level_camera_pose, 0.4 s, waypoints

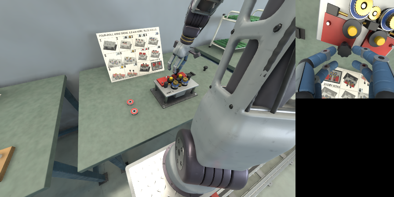R 161 311 523, -12 99 13, -71 1 -71, 32, tips 18 -25 146, 18 23 147, -18 24 147, -18 -24 146. Base. Head -24 48. Camera 443, 0 74 67, 100 0 0
R540578381488599513429501429032t500500500i500500500m500500500r500500500 B500500500 E500500

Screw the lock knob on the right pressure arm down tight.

R540578381489599513428501430010t500508499i500490498m500490498r500509498 E499500
